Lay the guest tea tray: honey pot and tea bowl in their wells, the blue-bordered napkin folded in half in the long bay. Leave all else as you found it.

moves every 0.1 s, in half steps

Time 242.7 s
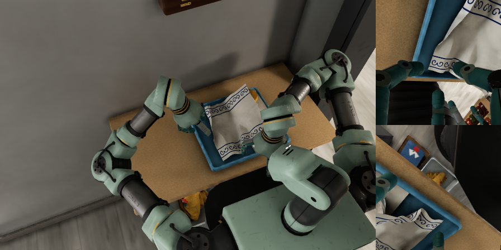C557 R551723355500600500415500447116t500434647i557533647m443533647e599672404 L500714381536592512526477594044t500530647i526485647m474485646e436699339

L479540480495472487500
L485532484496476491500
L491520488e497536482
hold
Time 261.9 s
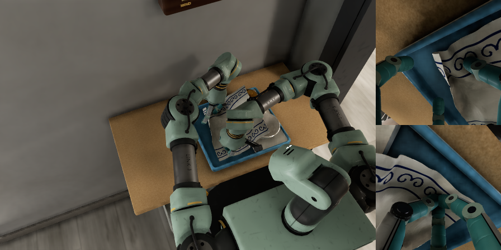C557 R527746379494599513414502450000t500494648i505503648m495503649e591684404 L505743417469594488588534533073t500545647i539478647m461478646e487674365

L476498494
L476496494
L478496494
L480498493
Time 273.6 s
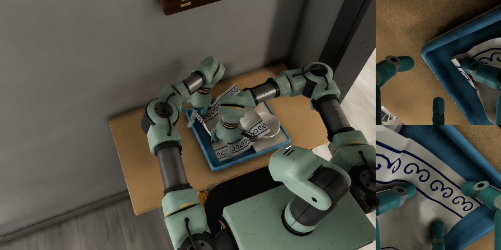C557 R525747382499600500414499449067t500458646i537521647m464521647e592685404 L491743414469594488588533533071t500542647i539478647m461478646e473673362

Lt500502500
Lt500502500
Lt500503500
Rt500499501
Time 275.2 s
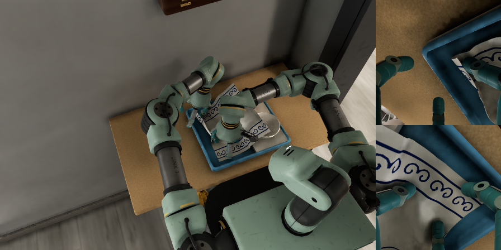C557 R525747382499600500414499449067t500458647i536521647m464521647e592685404 L491743414469594488588533533072t500544647i539478647m461478646e473673362

Lt500506500
Ri500502500m498499500
hold
hold
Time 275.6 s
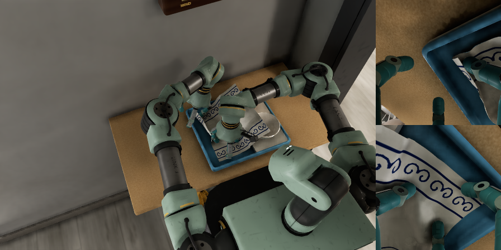C557 R525747382499600500414500449067t500458647i536521646m464521646e592685404 L491743414469594488588533533073t500544646i539478647m461478646e473673362

Rt500499500
Rt500499500 L501500497t500505501
Rt500500501 L501496497
Rt500500501 L499492496
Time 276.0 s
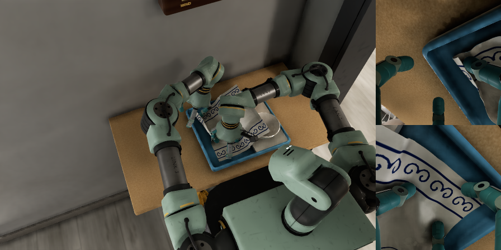C557 R525747382500600500414500449067t500458647i536521646m464521646e592685404 L491743414469594488588533533074t500545647i539478647m461478646e473672362

Ri500501501 L493484494
R501510497t500499500i500501501m499499501 L486478492
Rt500500499 L482470492t500499500
R501508497 L484468491t500496500
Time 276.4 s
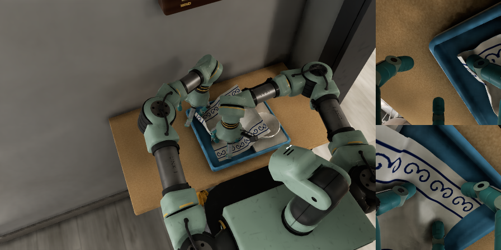C557 R525747382500600500414500449067t500459646i536521647m464521646e592685404 L489740413469594488588534533076t500549647i539478647m461478646e471670361

L489468494501500497500
L496470495t500499499i498501499m501500500
Rt500500501 L499470498503500492500t500496499i493504499m507504499
L503470497505500490500t500497500i499500500m501501500
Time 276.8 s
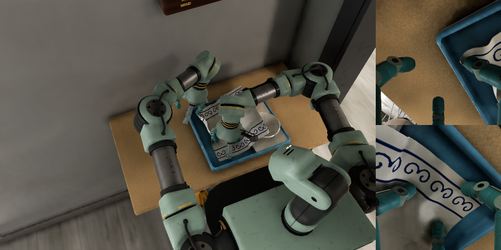C557 R525747382499600499414499449067t500459646i536521647m464521646e592685404 L488735412471595489589531533069t500545646i535480646m464479646e469667360

L502472495506500487500t500495499i495503499m505503499
Rm499499501 L503474492507500484500t500498500i502499500m499499500
Rt500499500i499501500 L502476489508500482500i501499500
L506478487507500480500t500500501i502499501m499499501
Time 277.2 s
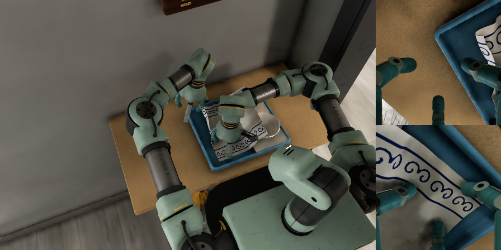C557 R525747382499600500414499449067t500459647i536521647m464521647e592685404 L489731411479598493591522534067t500542646i536480646m465479646e464665358

L504480488506500483500
L505484492504500488500
Rm499500501 L502490495503500492500
hold
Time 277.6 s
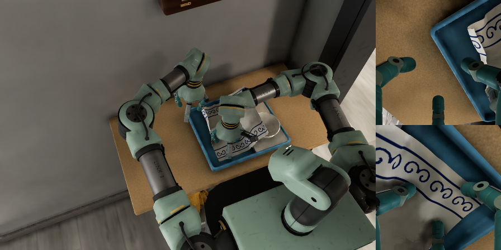C557 R525747382499600500414499449067t500459647i536520647m464520647e592685404 L490729410486599495593515534067t500542647i536479647m464479647e459665355

L501498497
Ri499502500
hold
hold
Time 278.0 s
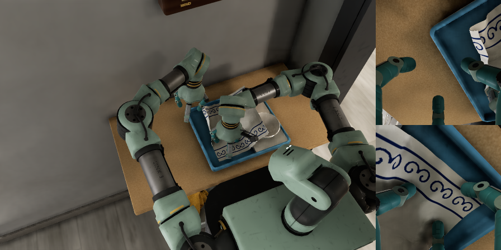C557 R525747382499600500414499449067t500459646i536521647m464520647e592685404 L490729410487599496593514534067t500542647i536479647m464479647e458665355

hold
Rm500500501
hold
Rt500499501
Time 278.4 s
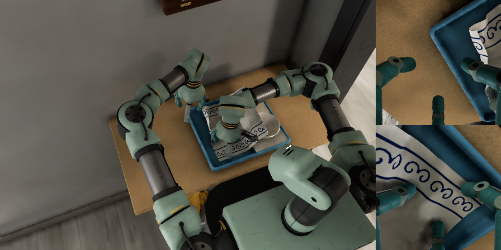C557 R525747382499600500414499449067t500459646i536521646m464520647e592685404 L490729410487599495593514534067t500542647i536479647m464479647e458665355

Ri499502501
R503508497
Rm500501501
Rt500499500
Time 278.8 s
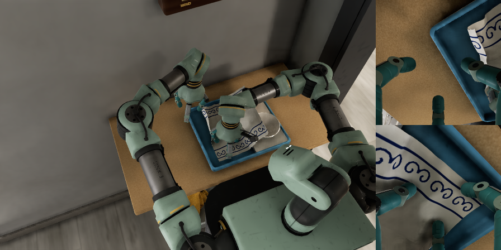C557 R525747382499600500414499449066t500459647i536521647m464521647e592685404 L490729410487599495593514534067t500542647i536479647m464479647e458665355

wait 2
Ri499501500
hold
R501506497
R503496497
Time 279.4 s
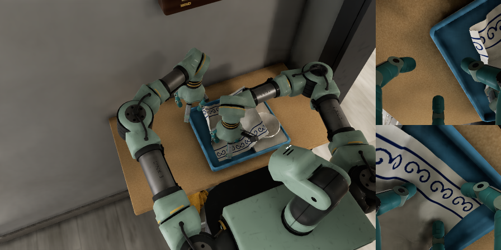C557 R525747382499600500414499449067t500459647i536521647m464521647e592685404 L490729410487599495593514534067t500542647i536479647m464479647e458665355

R503480497
R503460497
R500440496t500498500i502501500m499501500 L501494497
R506434487i502500500m499500499 L505486496501500497500
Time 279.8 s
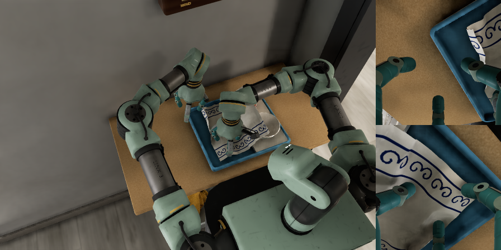C557 R525741382500600499414500449068t500458647i535522647m464522648e592682404 L490729411487599495593514534067t500542647i536479647m464479647e458665355

R512436476t500496500i505501500m496501499 L509474496502500495500
R523444461t500496500i505502500m496502499 L518460497503500490500
R532450449 L525450497504500488500
R541456441t500494500i506503500m494504500 L535448497504500488500
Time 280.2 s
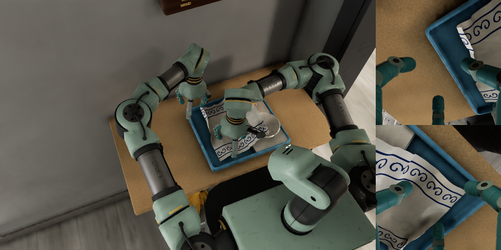C557 R528733377500600500414500449076t500454647i540523647m460523647e593676404 L492724410491600497593510535067t500542647i536479647m464479647e458663354

R545462439t500496500i504502500m496502500 L541450495505500490500t500498499i498501499m502501499e512490504
R550468440t500492500i507504500m493504500 L549456494503500490500t500499500i499500500m501500500
R549476444t500496500i504502500m497502500 L555460493503500492500t500498500i498501500m501501500
R550480446t500491500i508505500m492505500 L562464493502500493500t500496499i494503499m505503499
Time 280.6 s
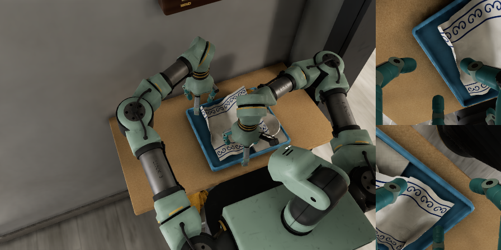C557 R537727367500600500414500449091t500446647i546527647m454527647e595674404 L501716410497600499594503535064t500540647i535480647m465480647e459661355

R550484446499500498500t500496500i504502500m496502500 L566466493502500495500t500499500i499501500m501501500
R552486445t500490500i509505500m491505500 L566472493
R552488447501500497500t500496500i504502500m496502500 L566478493501500497500
R546492454t500491500i508504500m492504500 L566486493501500497500
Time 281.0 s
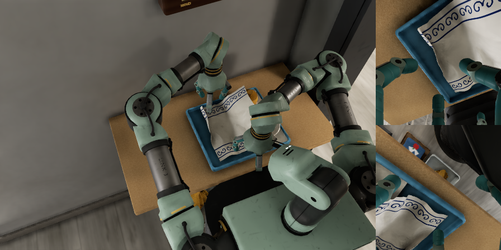C557 R545725358501600500414500449108t500438647i554531647m447531647e597674404 L512712409499600499594501535062t500539647i534481647m467481646e465658356

R537494464 L568492493t500499500i499500500
R521498477 L568496493i499500500
R510498487 L567496495
L565498496
